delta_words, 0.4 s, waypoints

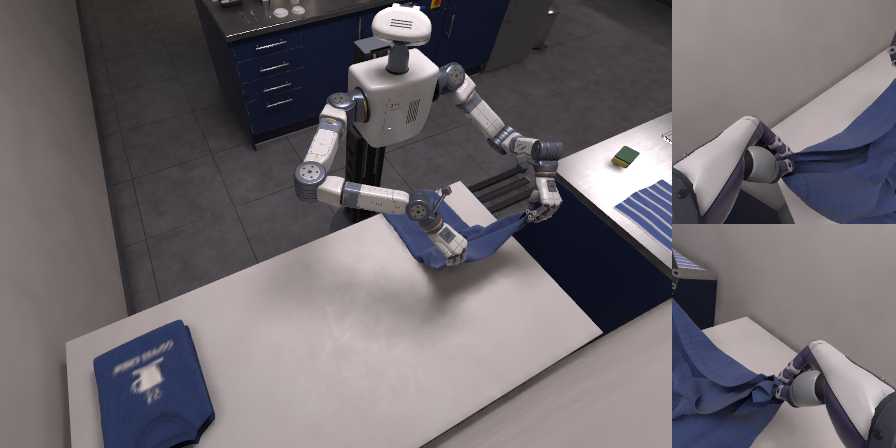R 371 965 582, 31 95 2, 65 -20 -73, 0, tips 14 36 126, 20 51 126, 3 51 127, -13 46 122, -28 49 109. L 644 965 722, -20 95 -25, -22 20 95, 0, tips 16 -39 125, 22 -51 126, 4 -48 126, -12 -47 122, -28 -49 110. Base. Camera 1183, 0 81 59, 100 0 0

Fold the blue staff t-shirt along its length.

R right 21 down 46 near 41 tipnear 1 tipright 1 close 1t503523492i500490496m501493496r500500500l500500500 L right 23 down 46 near 40 tipright 1t500482494i498511496m500504498r500500500l500499500 B500500500
